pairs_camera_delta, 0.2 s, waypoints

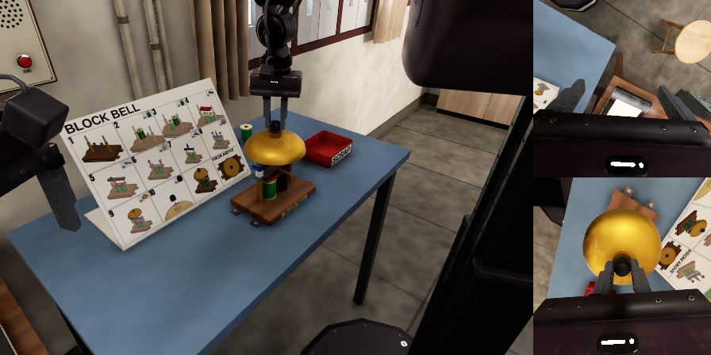R 21 -129 805, 0 83 56, -99 -9 13, 25. L -219 74 295, 0 83 56, -29 53 -79, 110. Base. Camera 1382, 0 -83 -56

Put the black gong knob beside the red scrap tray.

R: position x=+1 y=+1 z=+0 rotation rx=+0.0 ry=-23.7 rz=-15.9 grip=-8 | L: position x=+0 y=+0 z=+0 | base forward=+0 left=+0 turn_left=+0.0
